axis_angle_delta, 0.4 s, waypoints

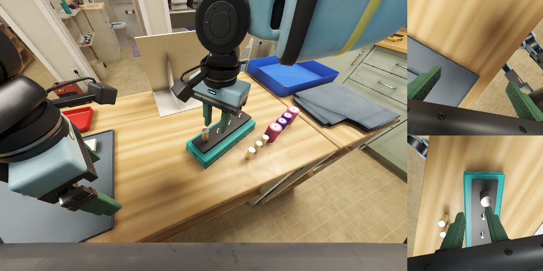R 457 -30 133, -1 -1 -100, 57 82 -1, 34. L 307 184 146, 0 0 -100, -75 -66 0, 110. Base. Head 0 51. Camera 215 0 384, 63 0 -77, 0 -100 0

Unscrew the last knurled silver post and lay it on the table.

right position: 0.4 2.4 0.0; rotation: 0.01 -0.01 -1.00 24.7; gripper: 3.5
left position: -0.1 0.0 0.0
base: 0.0 0.0 0.0
